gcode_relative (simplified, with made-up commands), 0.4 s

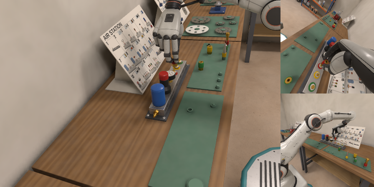R 658 -73 118, 0 0 -100, 1 100 0, 16, tips 21 47 176, 34 84 179, 9 85 178, -14 61 80, -31 59 72. Base. Camera 396 801 598, 38 -72 -58, -92 -37 -13

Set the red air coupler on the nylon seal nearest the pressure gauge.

G91 G1 X3.4 Y0.9 Z-16.7 A-0.2 B-0.1 C1.6 S1.4
